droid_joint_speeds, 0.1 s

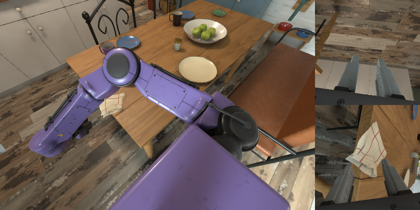R joints 106 -11 56 81 37 129 7, 504 -38 817, 40 -71 -58, 34 -47 81, 51. L joints 135 69 49 123 59 71 -150, 530 268 915, 54 -6 -84, 11 99 0, 32. Torso joints 632. Camera 101 -49 1335, 39 -38 -84, -69 -72 0

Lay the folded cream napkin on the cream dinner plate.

[-0.33, -0.37, -0.10, -0.49, -0.64, 0.66, -0.24, 0.49, 0.00, 0.00, 0.00, 0.00, 0.00, 0.00, 0.00, 0.66, 0.000]
